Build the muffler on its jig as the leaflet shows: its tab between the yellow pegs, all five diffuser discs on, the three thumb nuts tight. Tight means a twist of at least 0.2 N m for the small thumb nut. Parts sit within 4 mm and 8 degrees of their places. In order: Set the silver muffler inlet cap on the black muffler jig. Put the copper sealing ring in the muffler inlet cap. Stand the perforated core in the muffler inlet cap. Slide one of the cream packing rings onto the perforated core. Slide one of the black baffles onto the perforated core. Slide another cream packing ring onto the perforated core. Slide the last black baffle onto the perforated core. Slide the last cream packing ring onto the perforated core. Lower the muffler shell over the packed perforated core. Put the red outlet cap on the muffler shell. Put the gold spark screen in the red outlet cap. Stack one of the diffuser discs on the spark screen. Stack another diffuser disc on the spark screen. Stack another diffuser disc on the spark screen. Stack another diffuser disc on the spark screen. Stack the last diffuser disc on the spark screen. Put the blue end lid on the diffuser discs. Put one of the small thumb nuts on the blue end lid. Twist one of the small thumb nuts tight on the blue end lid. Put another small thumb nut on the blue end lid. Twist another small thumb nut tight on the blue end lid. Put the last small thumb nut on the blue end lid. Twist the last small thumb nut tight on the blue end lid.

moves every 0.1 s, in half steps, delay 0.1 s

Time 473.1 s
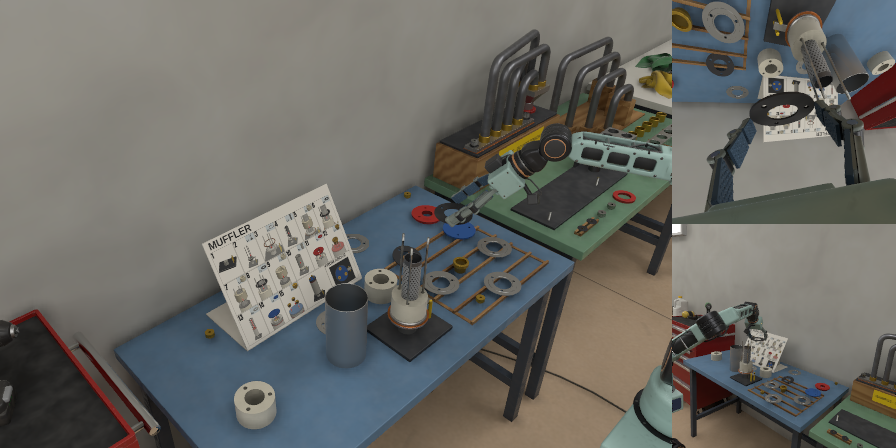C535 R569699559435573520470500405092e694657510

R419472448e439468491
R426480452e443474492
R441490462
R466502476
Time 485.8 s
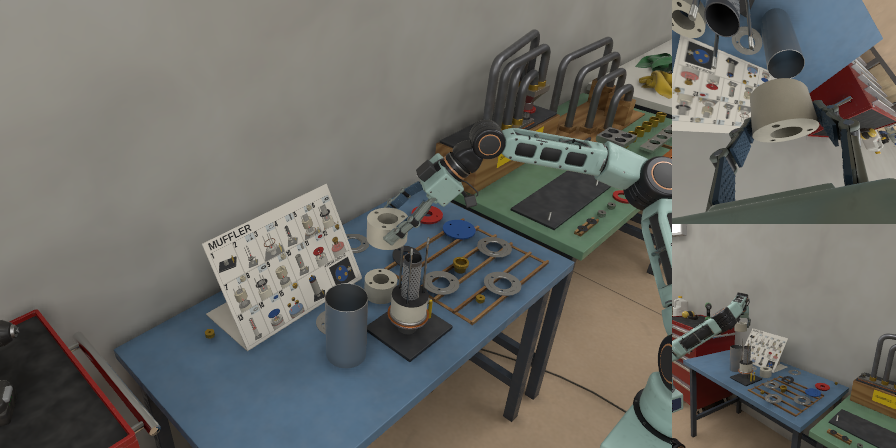C535 R530691533432573497504500400088e660659517

R573478552
R560490543
R538502527
R517512514
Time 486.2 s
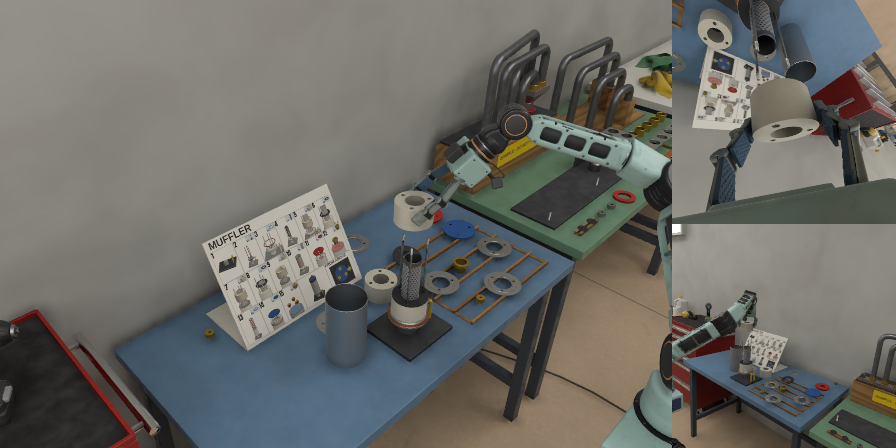C535 R545687543432573497505500400088e671661518

R506514506
R501510503
R500504500
hold
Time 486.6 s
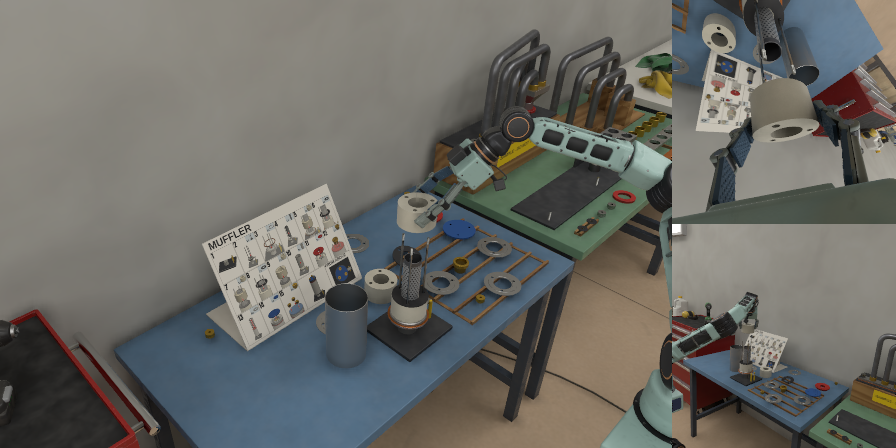C535 R546690544432573496505500400088e674662519

hold
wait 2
R502526501501498503500
R502552501
R502556504e517528514
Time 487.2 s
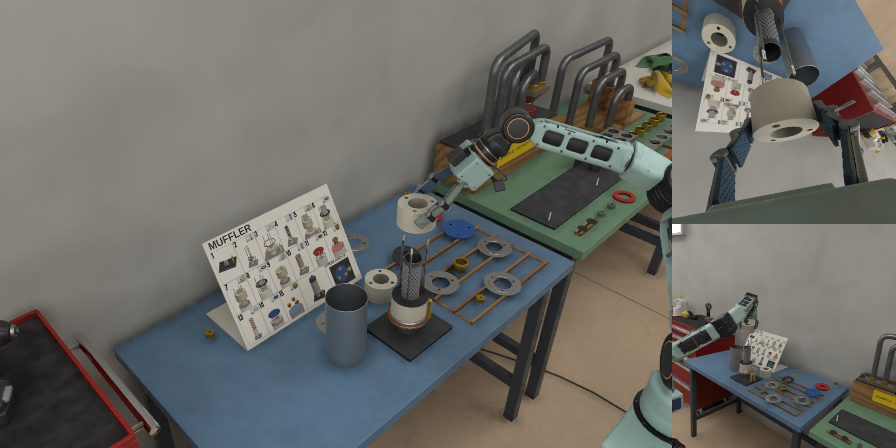C535 R546692544431573496505500400088e674663520

R500540500
R500530500
R500526500
R502538501
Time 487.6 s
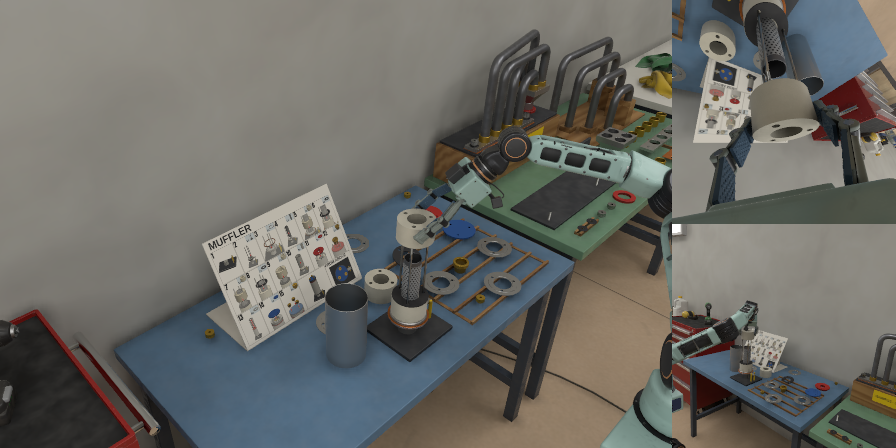C535 R546702544431572496506500400088e677667522

R502552501
R500552500
R500546500
R500536500
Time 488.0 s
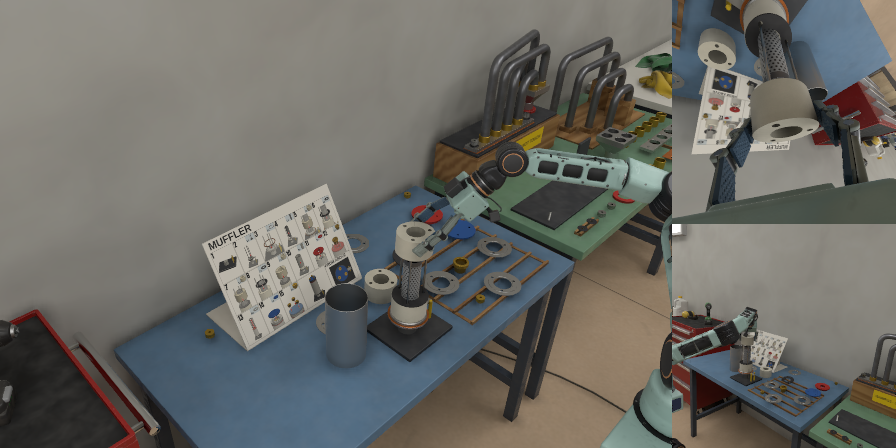C535 R546712544431572496506500400088e678670523

R502536501e506520509
R500548500
R500566500
R500580500
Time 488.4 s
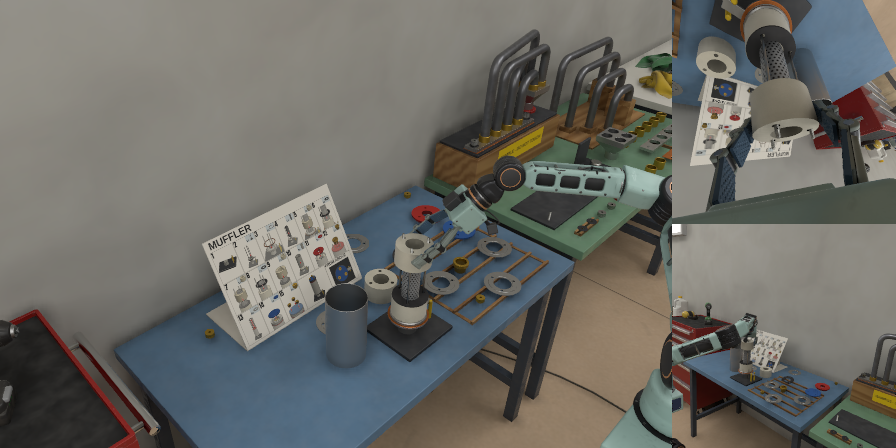C535 R546721544431572496506500400087e679674525

R502584501
R500574500
R500560500e501528510
R502540501
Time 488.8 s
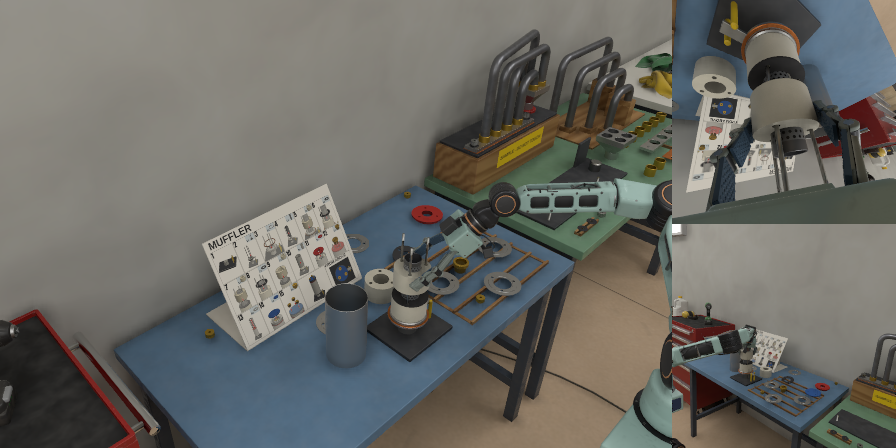C535 R546738544431572496506500400088e679679527

R502526501500500500500
R500512500
hold
hold
